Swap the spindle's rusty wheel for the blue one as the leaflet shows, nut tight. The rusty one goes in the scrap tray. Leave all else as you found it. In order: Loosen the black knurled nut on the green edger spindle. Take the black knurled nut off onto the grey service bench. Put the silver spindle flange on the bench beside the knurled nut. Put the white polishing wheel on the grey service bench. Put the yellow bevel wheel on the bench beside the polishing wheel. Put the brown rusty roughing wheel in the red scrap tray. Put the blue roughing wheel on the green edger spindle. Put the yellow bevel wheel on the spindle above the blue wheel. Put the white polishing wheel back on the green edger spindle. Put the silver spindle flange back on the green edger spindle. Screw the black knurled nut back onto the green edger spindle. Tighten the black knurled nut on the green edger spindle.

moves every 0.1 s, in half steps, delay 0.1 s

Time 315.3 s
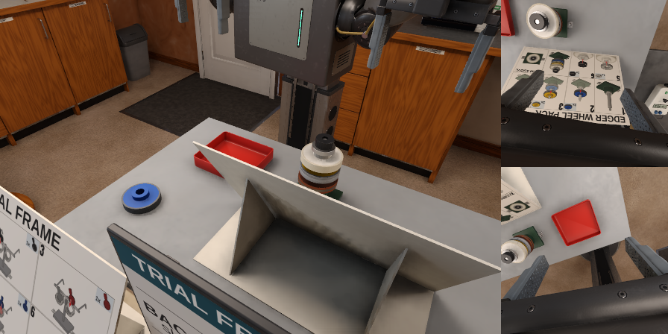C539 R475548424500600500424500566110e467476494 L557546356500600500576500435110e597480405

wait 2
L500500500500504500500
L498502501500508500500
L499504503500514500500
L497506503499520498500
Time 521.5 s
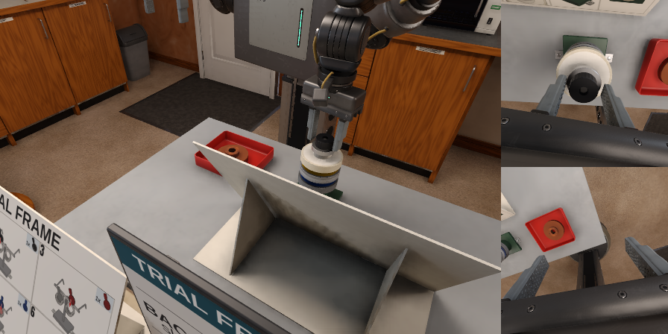C539 R453548443500600500424500566110e455469514 L539597389500600500419500559051e595500385

L500500500500386500500
L500500500500386500500e500500500
L500500500500398500500
L501500502500420500500
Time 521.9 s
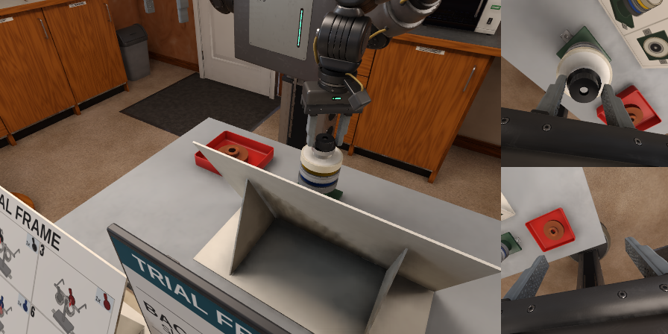C539 R453548443500600500424500566110e455469514 L539597389500600500401500485051e595499385

L500500500500448500500
L498500501500474500500
hold
hold
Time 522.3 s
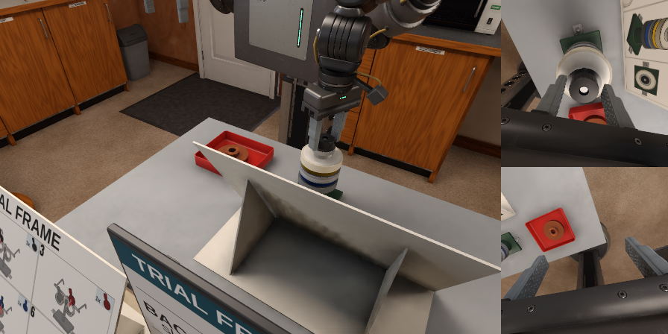C539 R453548443500600500424500566110e455469514 L539597389500600500415500447051e595499385

hold
hold
hold
L501500502
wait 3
L500502500
L500502500500500500460
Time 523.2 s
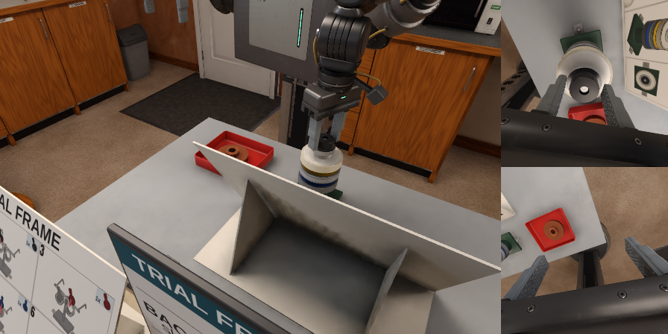C539 R453548443500600500424500566110e455469514 L539597389500600500415500447051e595499385

L500502500500500500460
L500500500500500500460
L500500500500500500460
L500500500500500500490
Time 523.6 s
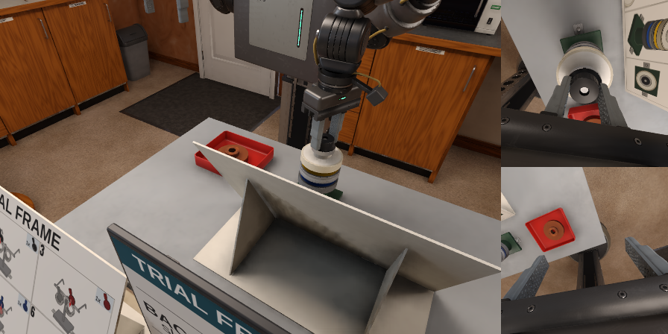C539 R453548443500600500424500566110e455469514 L539597389500600500415500447037e595499385

L500500500500500500490
L500500500500500500490
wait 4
L500500500500516500500
L497500499500536500500e501504497
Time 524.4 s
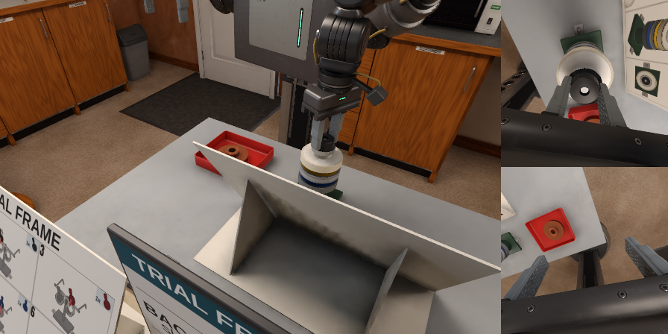C539 R453548443500600500424500566110e455469514 L539597389500600500414500450036e595499385

L499500498500560500500
L499500498500576500500
L497500499500584500500
L497500499500586500500e501502497
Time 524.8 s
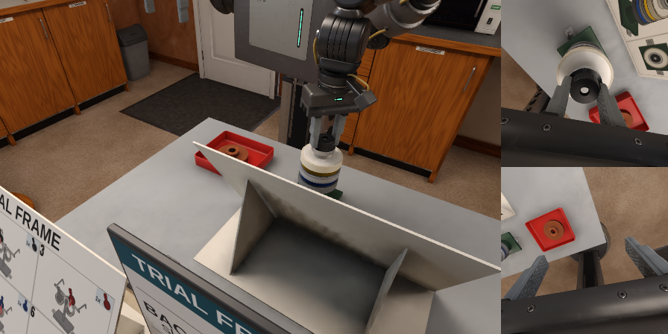C539 R453548443500600500424500566110e455469514 L540597389500600500401500488036e595500385

L497500499500586500500
L497500499500588500500
L497500499500588500500
L497500499500588500500
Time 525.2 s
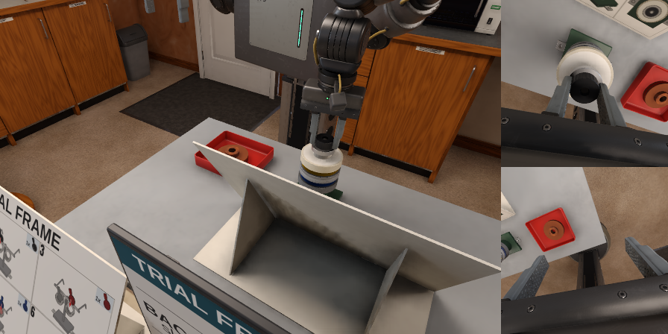C539 R453548443500600500424500566110e455469514 L540597389500600500411500545036e595500385

L497500499500588500500e503504497
L497500499500586500500
L497500499500586500500
L497500499500584500500
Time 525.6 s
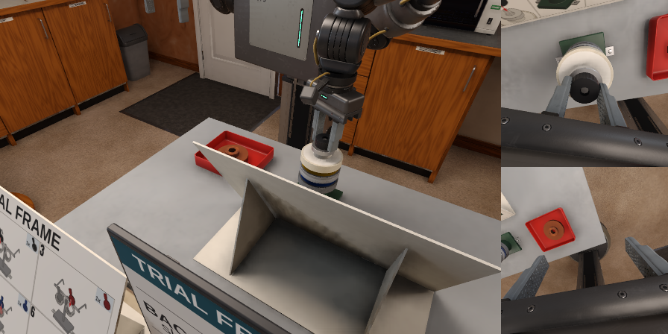C539 R453548443500600500424500566110e455469514 L540597389500600500452500588036e595500385

L497498499500572500500
L498498501500554500500
L498498501500530500500
hold
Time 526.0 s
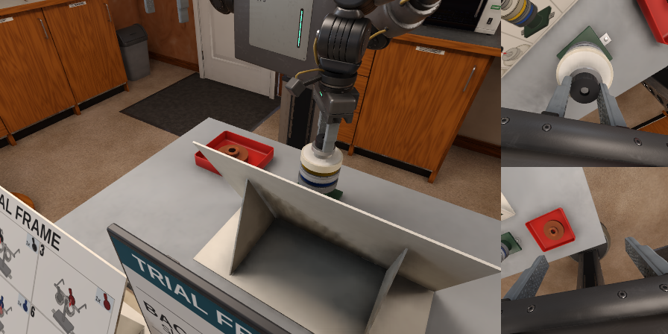C539 R453548443500600500424500566110e455469514 L540597388500600500494500600036e595500385

hold
hold
L498498501500510500500
L498498501500520500500e502506495
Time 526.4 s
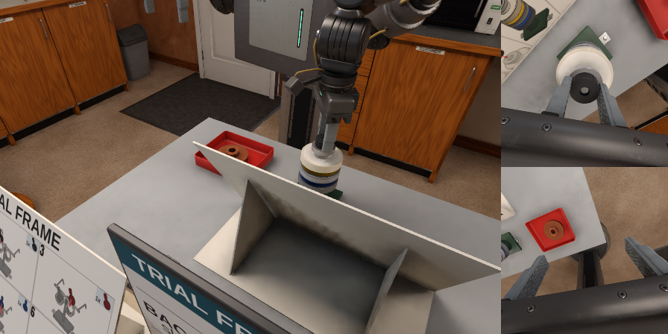C539 R453548443500600500424500566110e455469514 L540597388500600500496500600036e595500385

L498498501500526500500
L498498501500526500500
L498498501500518500500
hold
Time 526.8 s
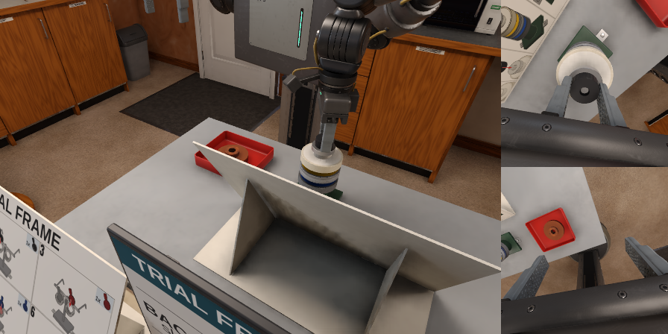C539 R453548443500600500424500566110e455469514 L540598388500600500512500599036e595501384

hold
L498498501500512500500
L498498501500522500500
L498498501500528500500
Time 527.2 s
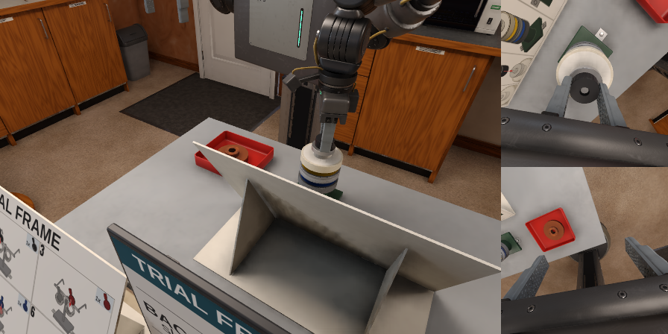C539 R453548443500600500424500566110e455469514 L540598388500600500517500599036e595501384

L498498501500526500500
L498498501500518500500
L498498501
hold
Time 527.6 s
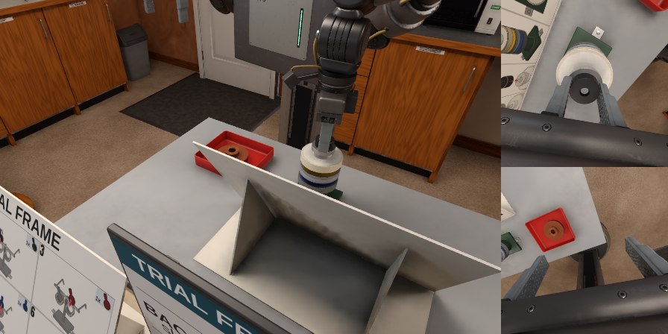C539 R453548443500600500424500566110e455469514 L540598388500600500529500596037e595500384

hold
L498498501500510500500
L500498500500516500500
L500498500500520500500
L500498500500520500500
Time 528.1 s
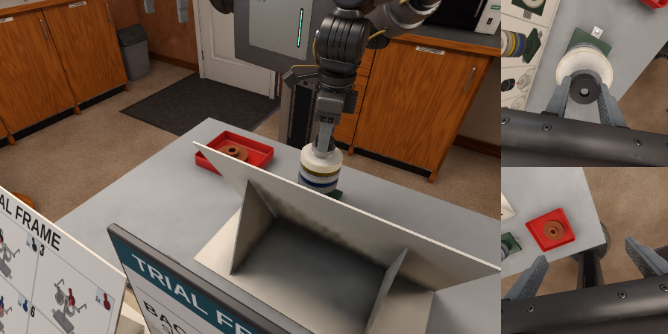C539 R453548443500600500424500566110e455469514 L539598389500600500533500594037e595500384

hold
L500498500500508500500
hold
hold
L500498500500504500533
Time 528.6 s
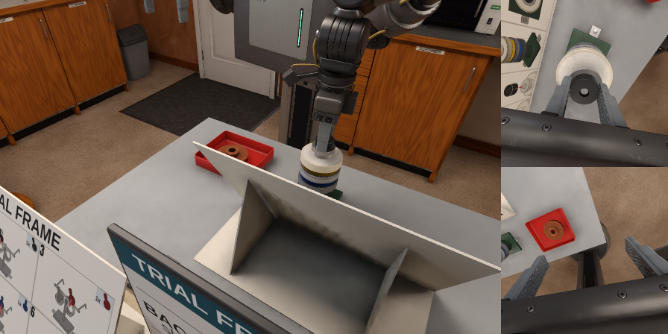C539 R453548443500600500424500566110e455469514 L539597389500600500539500592037e595500384

hold
hold
hold
hold
hold
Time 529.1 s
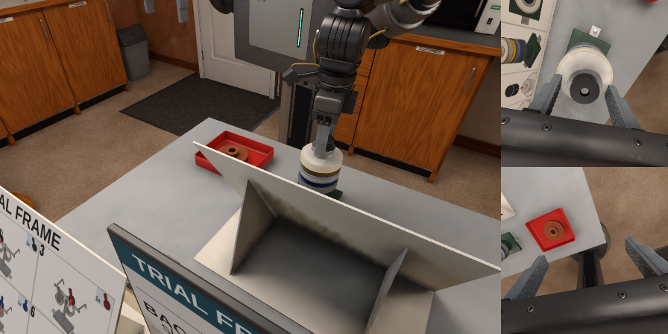C539 R453548443500600500424500566110e455469514 L539597388500600500540500592069e595500384

L500494500500500500540
L500486500
L500472500
L503458501
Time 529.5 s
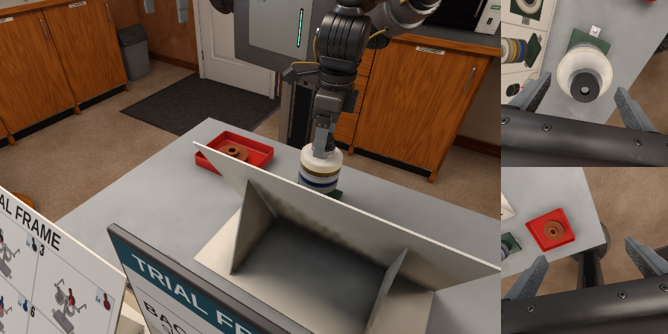C539 R453548443500600500424500566110e455469514 L539596388500600500540500591098e596500385

L506444498
L511434490
L523436481e538484524
L538442476e548492521
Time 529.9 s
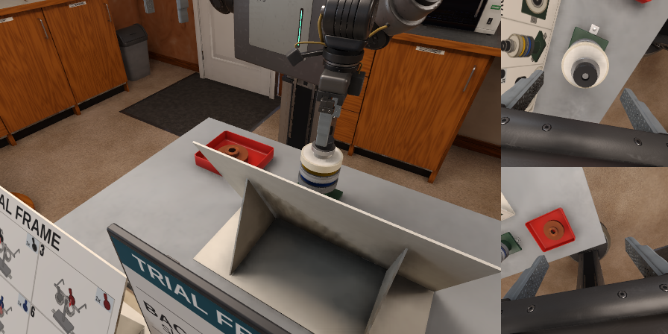C539 R452548443500600500424500566110e455469514 L540586388500600500540500591110e600495390

L547454471e549500519
L548464468e543498521
L542472470e533490526
L537474472e525484527
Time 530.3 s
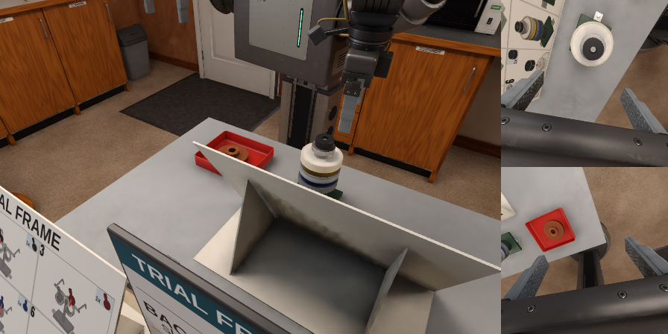C539 R453548443500600500424500566110e455469514 L549576382499600500540500591110e610494394

L532478478
L529484481
L524488483e512488517
L518490485e505482520
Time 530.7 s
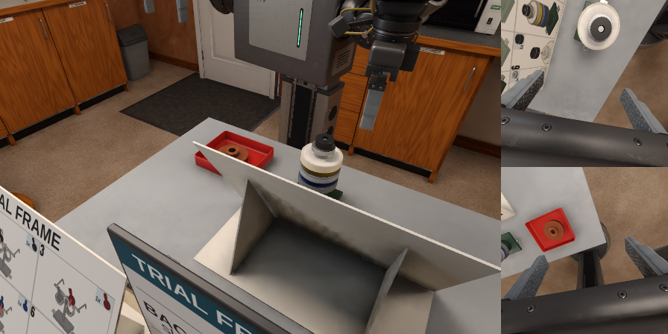C539 R452548443500600500424500566110e455469514 L556571377500600500540500591110e615493398

L510492492e502484516
L504496499
hold
hold
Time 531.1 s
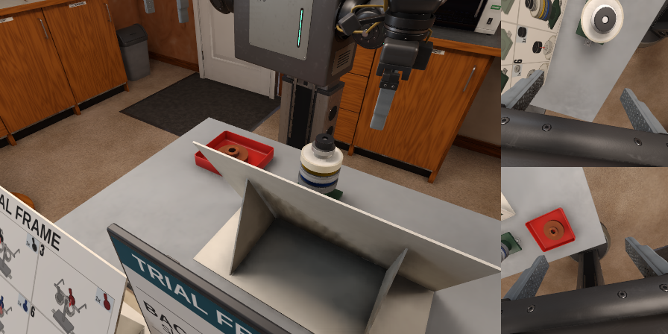C539 R453548443500600500424500566110e455469514 L558570375500600500540500591110e615490401

hold
hold
hold
hold
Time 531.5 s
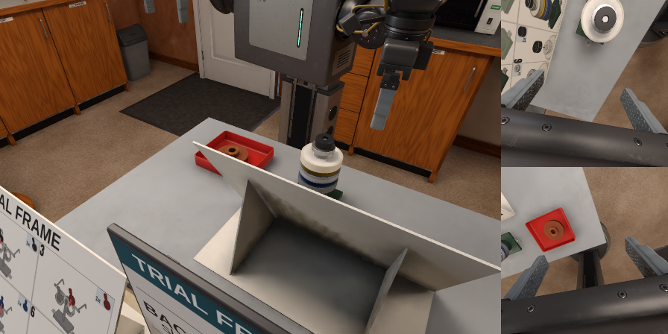C539 R453548443500600500424500566110e455469514 L558570375500600500540500591110e615490401

hold
hold
hold
hold
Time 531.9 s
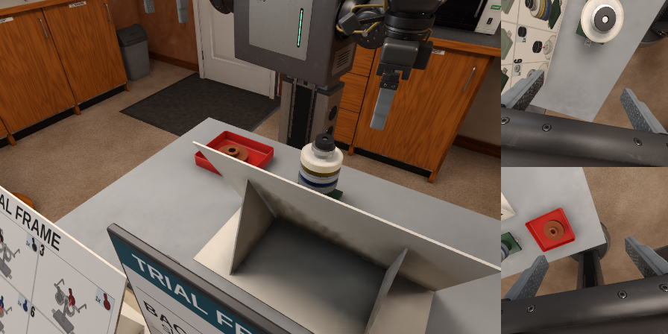C539 R453548443500600500424500566110e455469514 L558570375500600500540500591110e615490401

hold
hold
hold
hold
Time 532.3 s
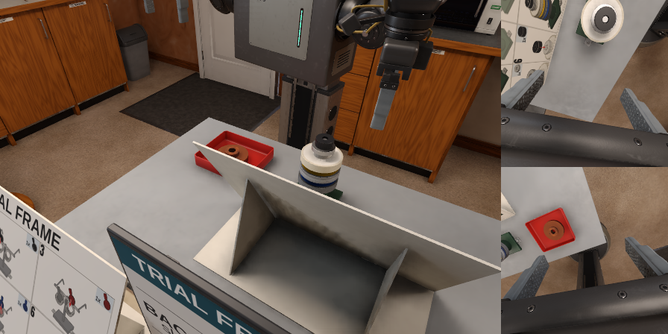C539 R453548443500600500424500566110e455469514 L558570375500600500540500591110e615490401

done
